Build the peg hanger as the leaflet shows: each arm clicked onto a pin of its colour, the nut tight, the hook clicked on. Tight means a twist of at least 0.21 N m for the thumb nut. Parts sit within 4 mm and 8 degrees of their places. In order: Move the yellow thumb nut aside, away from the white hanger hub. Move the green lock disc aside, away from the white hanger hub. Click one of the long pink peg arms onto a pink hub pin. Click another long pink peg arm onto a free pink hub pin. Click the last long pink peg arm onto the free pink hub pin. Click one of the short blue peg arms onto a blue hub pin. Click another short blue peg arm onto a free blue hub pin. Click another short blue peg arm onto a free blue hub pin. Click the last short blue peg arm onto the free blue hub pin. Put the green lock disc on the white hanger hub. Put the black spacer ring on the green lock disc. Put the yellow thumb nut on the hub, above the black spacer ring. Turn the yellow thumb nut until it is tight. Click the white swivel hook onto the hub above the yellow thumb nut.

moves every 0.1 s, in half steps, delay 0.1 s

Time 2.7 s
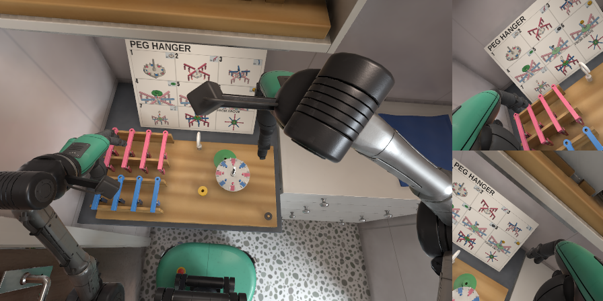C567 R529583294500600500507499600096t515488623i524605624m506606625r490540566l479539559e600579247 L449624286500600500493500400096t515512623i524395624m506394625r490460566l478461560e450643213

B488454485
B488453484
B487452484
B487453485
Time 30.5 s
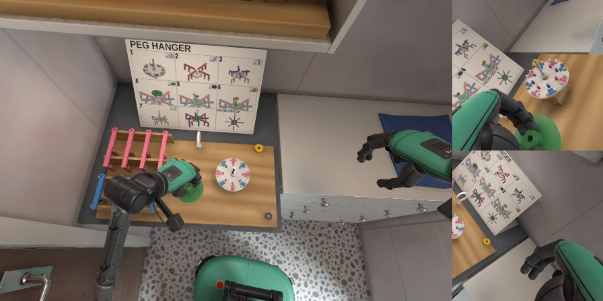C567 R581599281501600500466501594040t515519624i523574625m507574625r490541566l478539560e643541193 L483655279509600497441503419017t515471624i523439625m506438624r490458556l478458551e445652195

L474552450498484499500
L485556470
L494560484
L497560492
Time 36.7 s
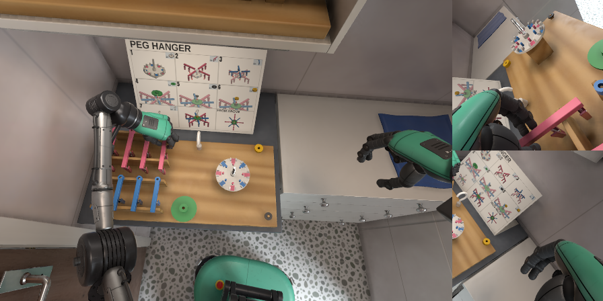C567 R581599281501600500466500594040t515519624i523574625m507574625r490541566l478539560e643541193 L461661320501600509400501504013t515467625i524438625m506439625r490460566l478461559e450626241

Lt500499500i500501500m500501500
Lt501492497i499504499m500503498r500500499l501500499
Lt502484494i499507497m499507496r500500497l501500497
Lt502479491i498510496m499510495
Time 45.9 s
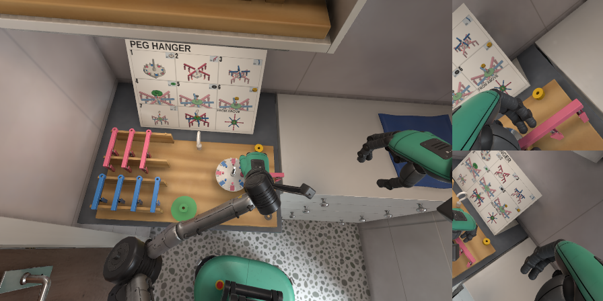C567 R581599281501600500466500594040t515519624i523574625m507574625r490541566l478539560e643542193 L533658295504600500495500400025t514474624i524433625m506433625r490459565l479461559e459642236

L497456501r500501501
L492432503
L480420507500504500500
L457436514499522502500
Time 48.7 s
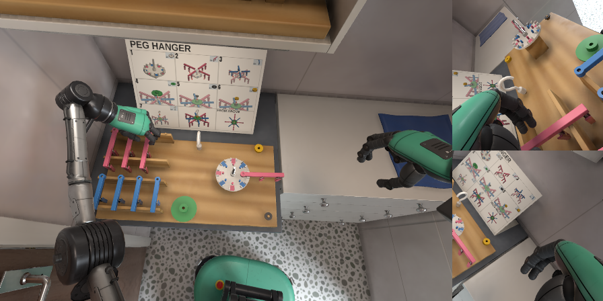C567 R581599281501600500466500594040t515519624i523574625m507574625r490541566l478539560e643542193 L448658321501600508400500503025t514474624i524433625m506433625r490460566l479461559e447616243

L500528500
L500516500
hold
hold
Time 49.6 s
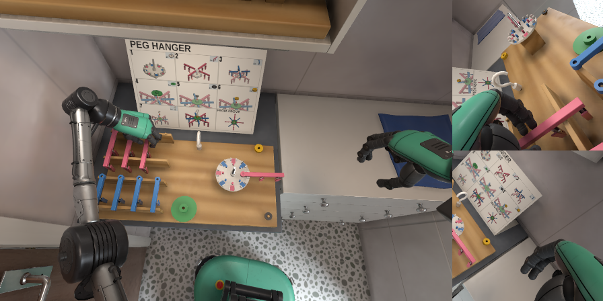C567 R581599281501600500466500594040t515519624i523574625m507574625r490541566l478539560e643542193 L448661321501600508400500503018t515470624i524437625m506437625r490460566l479461559e448617243

Li500504500
Lt500496500i500504500m500504500
Lt500496500i500505500m500504500
Lt500496500m500504500
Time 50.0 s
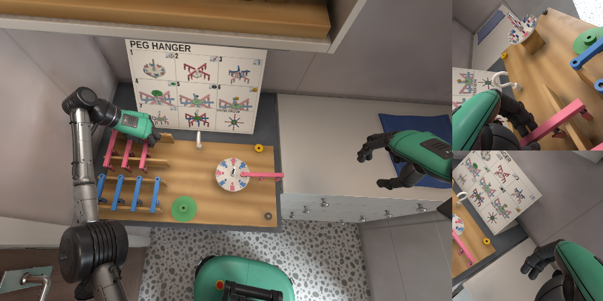C567 R581599281501600500466500594040t515519624i523574625m507574625r490541566l478539560e643542193 L448661321501600508400500503010t515466624i524441625m506441625r490460566l479461559e448617243

Lt500497499i499501499m500501499
Lt501489496i499504498m500503498r500499498l500500498
Lt502481492i498508496m500507496r500500497
Lt502480492i498510496m500508496l501500497
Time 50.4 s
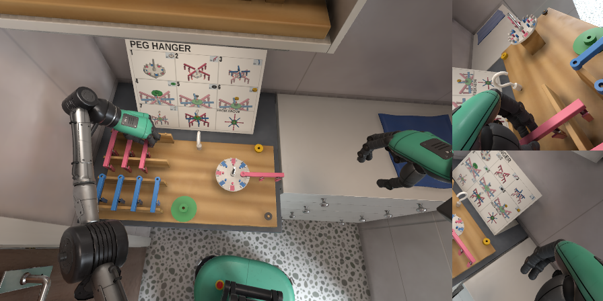C567 R581599281501600500466500594040t515519624i523574625m507574625r490541566l478539560e643542193 L448661321500600508400500503007t515464624i524442625m506441625r490459564l479461558e448617243

Lm499509496r500500497
Lt502482494m499510496r500500497l501499497
Lr500500497
Lm500509496r500500497l500500498
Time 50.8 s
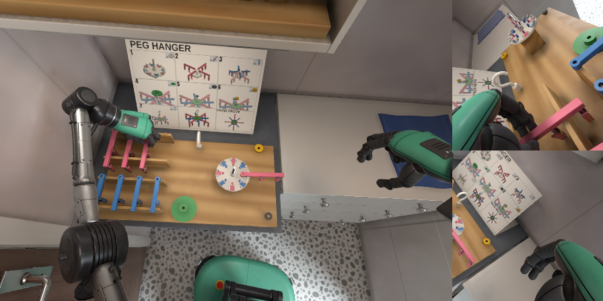C567 R581599281501600500466500594040t515519624i523574625m507574625r490541566l478539560e643542193 L448661321501600508400500503007t515464624i523442625m506442625r490460561l479460555e448617243

Lt502482493r500500497l500500498
hold
hold
L500496500r499499498l500499499
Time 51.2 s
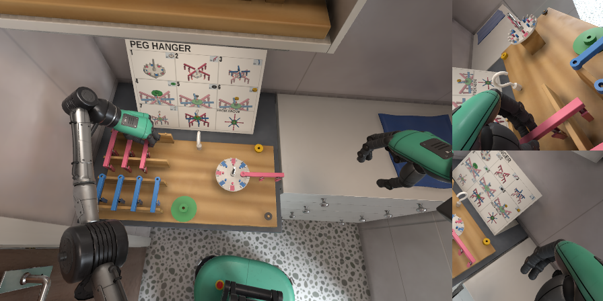C567 R581599281501600500466500594040t515519624i523574625m507574625r490541566l478539560e643542193 L448661321501600508400500503007t515464624i523442625m507442625r491460558l479460553e448617243

L503488499
L504476500
L520462500r500499499l500499499
L546448500
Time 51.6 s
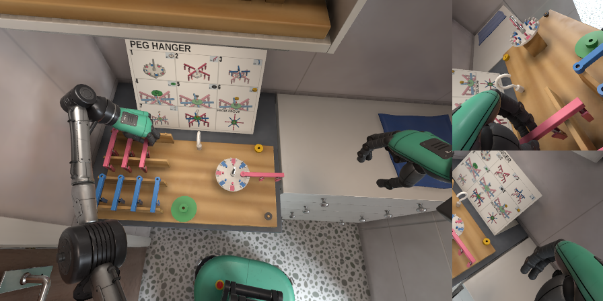C567 R581599281501600500466501594040t515519624i523574625m507574625r490541566l478539560e643542193 L450656321501600508400500503007t515464624i523442625m507442625r490459557l478459552e447617243

L565442495
L576442489r500498499
L582452476
L587464459e480524470
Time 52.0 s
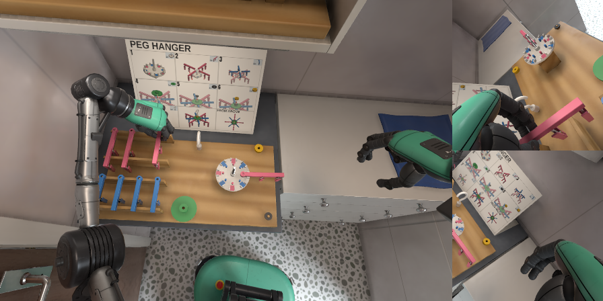C567 R581599281501600500466501594040t515519624i523574625m507574625r490541566l478539560e643542193 L465645318500600508400499504007t515464624i523442625m507442625r490457556l478458551e446620240

L590478443501502498500e474526463
L590490432
L590500427
L588508427499500497500
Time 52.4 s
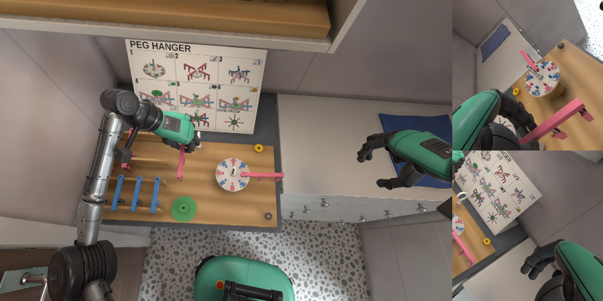C567 R581599281501600500466501594040t515519624i523574625m507574625r490541566l478539560e643542193 L485642305499600509400499504007t515464624i523442625m507442625r490457556l478458551e440626232

L588512427
L587518428
L587522428499502497500
L585526428
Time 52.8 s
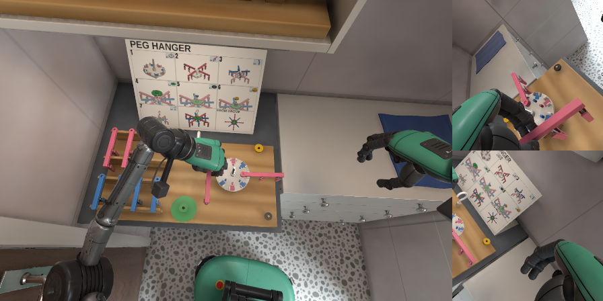C567 R581599281501600500466501594040t515519624i523574625m507574625r490541566l478539560e643542193 L503645289500600509400499505007t515464624i523442625m507442625r490457556l478458551e439631226

L573530440
L553532457499500497500
L530532476
L511526489
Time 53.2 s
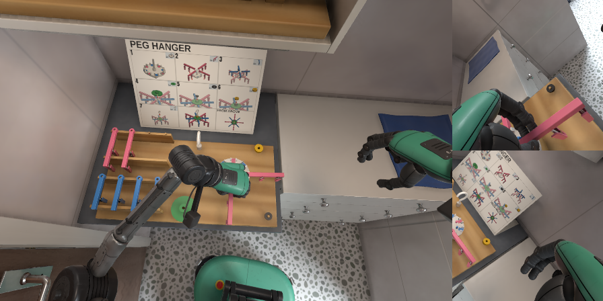C567 R581599281501600500466500594040t515519624i523574625m507574625r490541566l478539560e643542193 L515652280500600508400500505007t515464624i523442625m507442625r490457556l478458551e439635223

L502518496
hold
hold
hold
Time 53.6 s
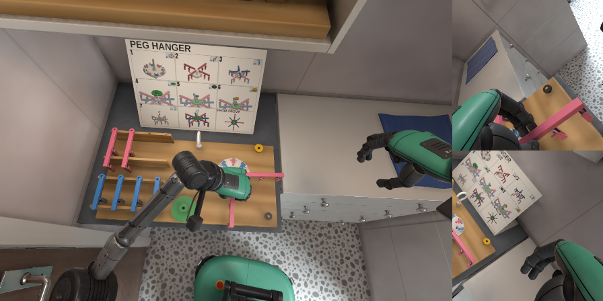C567 R581599281501600500466500594040t515519624i523574625m507574625r490541566l478539560e643542193 L516655279501600508400500505007t515464624i523442625m507442625r490457556l478458551e439636222

L499500502498502499500
L497502501496502500500i499510497m499510495
L499504502496500500500
L500506500
L500506500
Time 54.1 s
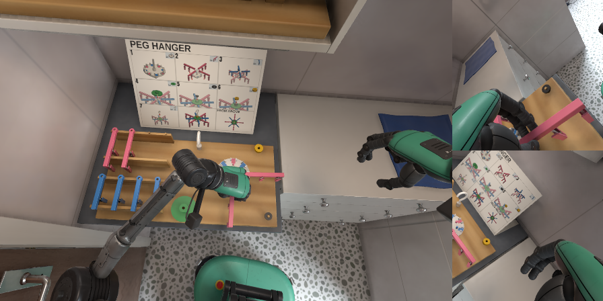C567 R581599281501600500466500594040t515519624i523574625m507574625r490541566l478539560e643542193 L515655279501600506400501506007t515464624i524442625m506442625r490457556l478458551e440636222

L500508500
L501510498
L501508498
L500504500
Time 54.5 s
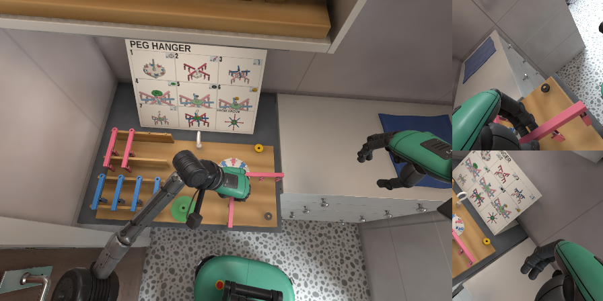C567 R581599281501600500466500594040t515519624i523574625m507574625r490541566l478539560e643542193 L515657279501600506400501506007t515464624i524442625m506442624r490457556l478458551e440636222

hold
L500500500
hold
Lt502478491i497511496m499511495
L499498502493500501500t504469485i497515493m499515492
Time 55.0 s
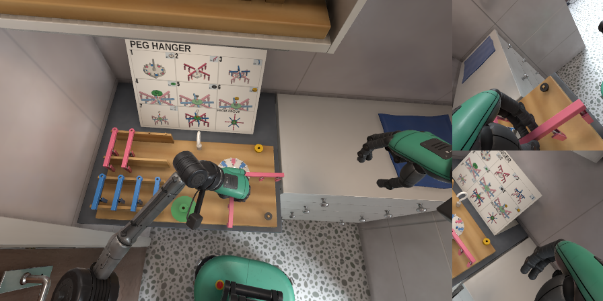C567 R581599281501600500466500594040t515519624i523574625m507574625r490541566l478539560e643542193 L515658279501600506400501506007t515464624i524442625m506442624r490457556l478458551e440636222

L501498503487498501500i497516493m499516492
L502500505480498500500t504468484i497517492m499517491
L500502504475500502500i496517493
L500502504471500503500
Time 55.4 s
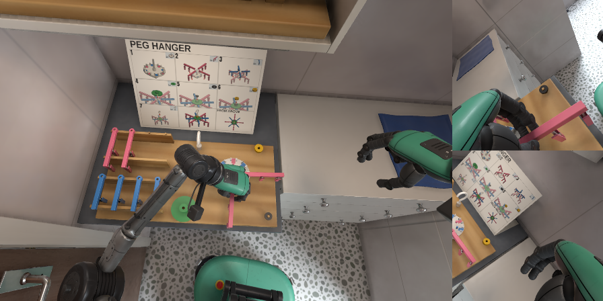C567 R581599281501600500466500594040t515519624i523574625m507574625r490541566l478539560e643542193 L515658280500600492400501505006t515464624i525443625m506443624r490457556l478458551e443637226

L500504504471500503500
L500504504471500503500
L500504504473500502500
L500504504484500502500
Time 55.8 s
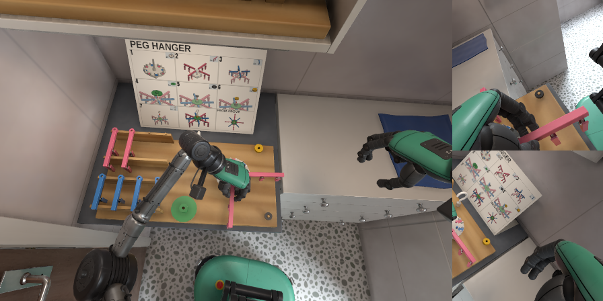C567 R581599281501600500466500594040t515519624i523574625m507574625r490541566l478539560e643542193 L516658280499596471400501505006t515464624i525443625m506443623r490457556l478458551e449637232

hold
L499500497513498499500t504467483m499515493
L498498495529498497500
L499498493536500498500
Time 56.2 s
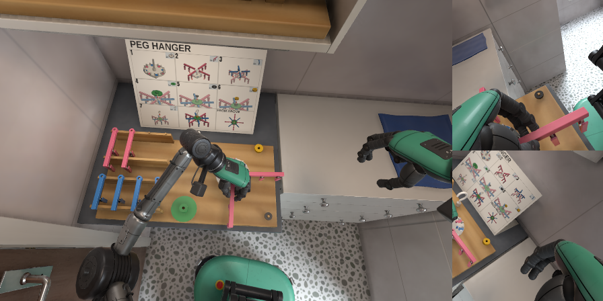C567 R581599281501600500466501594040t515519624i523574625m507574625r490541566l478539560e643542193 L516658280500598480400501505006t516464624i525443625m508443624r490457556l478458551e447637230

L499496493531500498500
L500496496520500500500
hold
hold
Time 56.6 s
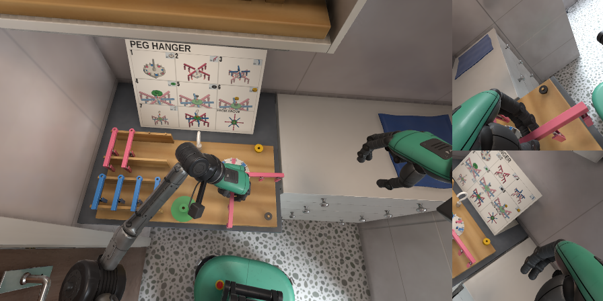C567 R581599281501600500466501594040t515519624i523574625m507574625r490541566l478539560e643542193 L516657280500600495400500505006t516464624i525443625m509443624r490457556l478458551e443637225

Lt503474489i496513495m497513494
Lt501491497i499504498m499504498
Lt500501500i500499500m500499500
L498500499t500501500i501499500m501499500
Lt500501500i500498500m501498500
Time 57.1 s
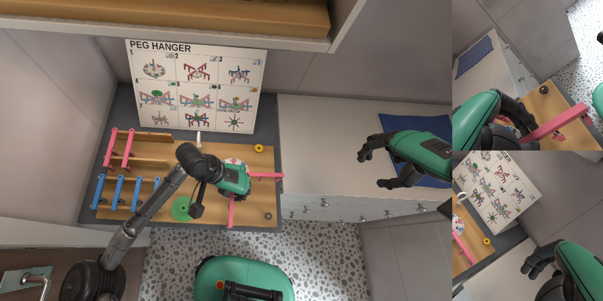C567 R581599281501600500466500594040t515519624i523574625m507574625r490541566l478539560e643542193 L516657280500600495400500505009t516466624i525442625m508441625r490457556l478458551e443637225

Lt500501500i500498500m500498500
Lt500505500i500494500m500494500r500501501l500501501
Lt500507500i499493500m499493500r500501502l501502503
Lm498495500r500502506l501502505
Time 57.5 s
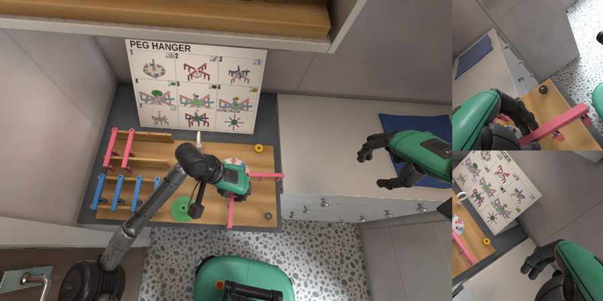C567 R581599281501600500466500594040t515519624i523574625m507574625r490541566l478539560e643542193 L515657279500600495400500505016t516469624i525438625m509437625r490457556l478459551e442637225

Lr500501504l500501504
Lr500501506
Lm499500501r500501505l500500502
L500498500
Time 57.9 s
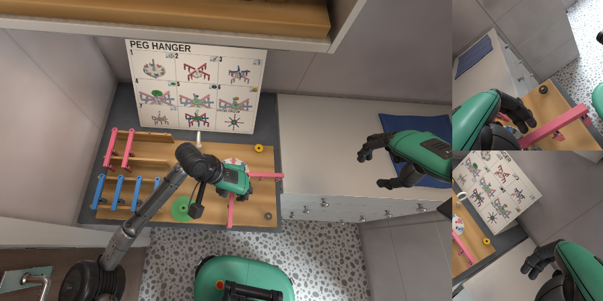C567 R581599281501600500466500594040t515519624i523574625m507574625r490541566l478539560e643542193 L515657280500600495400500505025t516473624i524433625m507434625r490459563l478461556e442637225

Ll501500502
L500496500
L500484500l500500502
L499472502500498500500
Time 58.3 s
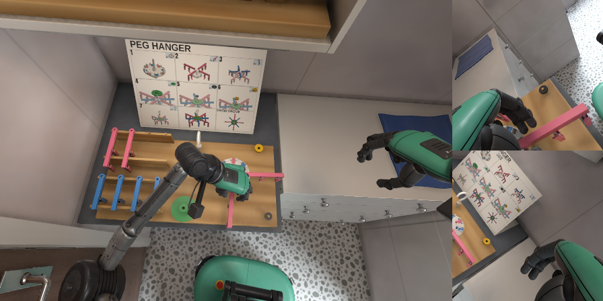C567 R581599281501600500466500594040t515519624i523574625m507574625r490541566l478539560e643542193 L515657280500600495400500505025t516473624i524433625m506434626r490460566l479461558e443636226

L491464507500490500500
L478462510500478500500
L464470517500460500500
L451480523502444501500
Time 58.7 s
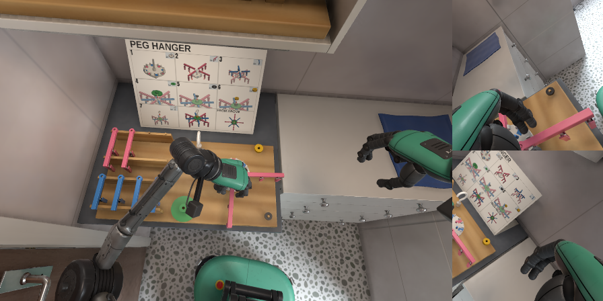C567 R581599281501600500466500594040t515519624i523574625m507574625r490541566l478539560e643542193 L512649281501600495400500493025t516473624i524433625m506434626r490460566l478461559e439633224

L445482527502438501500
L443484528502436501500
L442484529502436501500
L442484529501438503500
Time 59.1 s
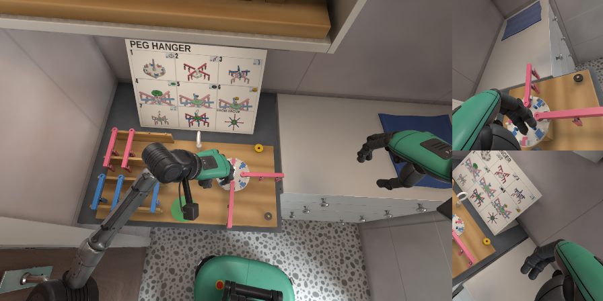C567 R581599281501600500466500594040t515519624i523574625m507574625r490541566l478539560e643542193 L500646287502600496414500449025t516474624i524433625m506434626r490460566l478461559e430627215

L444484530501438503500
L444486530501436503500
L442490529501436503500e490490483
L442492529501436503500
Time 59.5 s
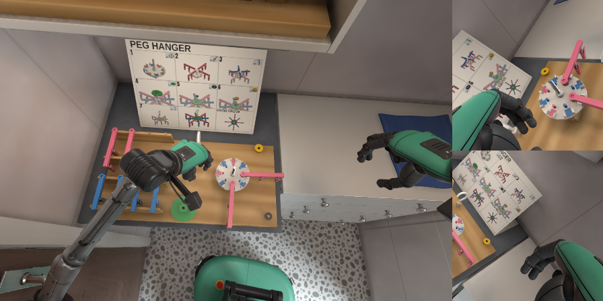C567 R581599281501600500466500594040t515519624i523574625m507574625r490541566l478539560e643542193 L488643294503600498447499415025t516474624i524433625m506434626r490460566l478461559e427623210

L442494529501436503500
L442496529501436503500
L442498529501436503500
L442500529501436503500
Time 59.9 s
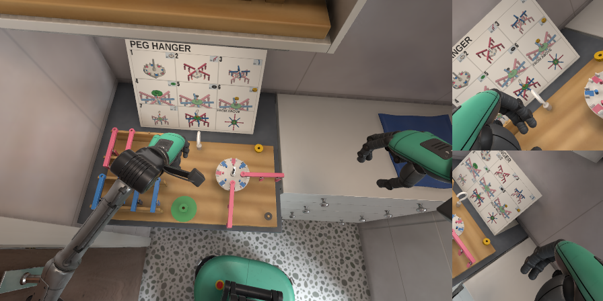C567 R581599281501600500466500594040t515519624i523574625m507574625r490541566l478539560e643541193 L476642300503600499492499400025t516474624i524433625m506434626r490460566l478461559e426621210

L442504529499436502500
L442508529498436504500
L442512529498436504500
L441514531498436504500
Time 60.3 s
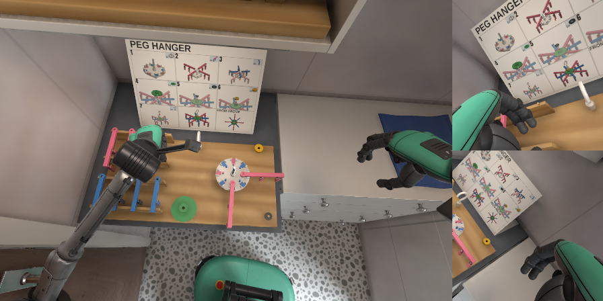C567 R581599281501600500466500594040t515519624i523574625m507574625r490541566l478539560e643541193 L463643307503600500539499408025t516474624i524433625m506434626r490460566l478461559e428622216

L443514532498436504500
L444516530500436504500
L444518528500436504500
L444518530498438504500
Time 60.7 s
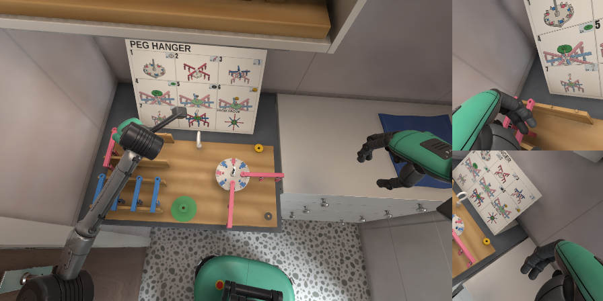C567 R581599281501600500466500594040t515519624i523574625m507574625r490541566l478539560e643541193 L450646313502600501577499436025t516474624i524433625m506434626r490460566l478461559e435626225

L444518530499438502500
L446518529499438502500
L455518524498446504500
L468520519498456504500
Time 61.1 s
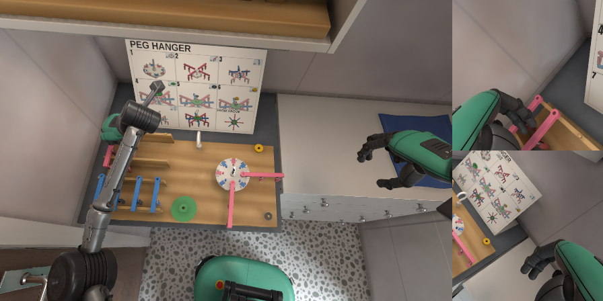C567 R581599281501600500466500594040t515519624i523574625m507574625r490541566l478539560e643541193 L437650320502600500597499477025t516474624i524433625m506434626r490460566l478461559e444627235

L485522511499470502500
L497520503499484502500
L500512500
Le496496500
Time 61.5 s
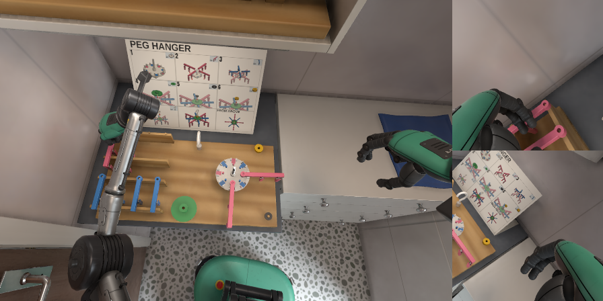C567 R581599281501600500466500594040t515519624i523574625m507574625r490541566l478539560e643541193 L434654321501600499600499497025t516474624i524433625m506434626r490460566l478461559e448628239

hold
hold
L503514497
L503530497
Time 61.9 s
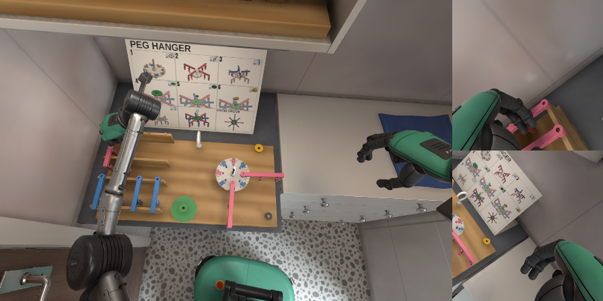C567 R581599281501600500466500594040t515519624i523574625m507574625r490541566l478539560e643542193 L434655322500600500600500496025t516474624i524433625m506434626r490460566l478461559e447627238

L503534497
L501526498
L501516498
hold
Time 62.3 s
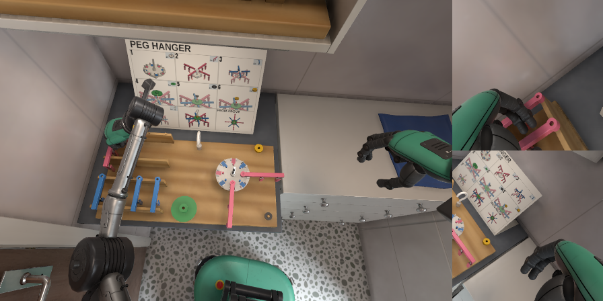C567 R581599281501600500466500594040t515519624i523574625m507574625r490541566l478539560e643542193 L435661321500600499600500496025t516474624i524433625m506434626r490460566l478461559e448630237

hold
hold
Lt499496500i500505500m500506500
hold
L500498500t500496500i500506500m500506500
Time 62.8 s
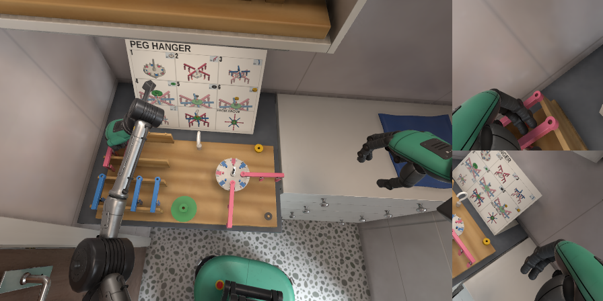C567 R581599281501600500466500594040t515519624i523574625m507574625r490541566l478539560e643542193 L435662321500600499600500496019t515471624i524437626m506438626r490460566l478461559e448630237

Lt500496500i500506500m500506500
Lt500496500i500506500
Lt500496500
Lt500501500i499502499
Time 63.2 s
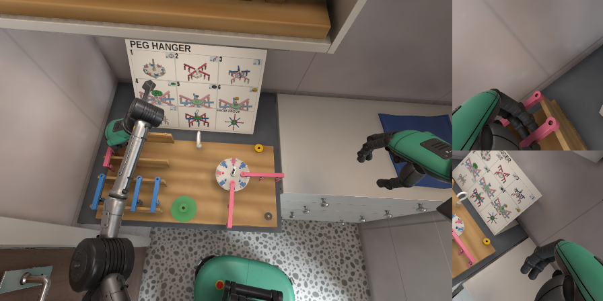C567 R581599281501600500466500594040t515519624i523574625m507574625r490541566l478539560e643542193 L435662321500600499600500496010t515468624i524442626m506443626r490460566l478461559e448630237

Lt501493498i498505498m500505498r500500499l501500499
Lt501485495i498508497m499508496r500500497l501500497
Lt502478492i498510496m499510494
Lm499509495r500500497
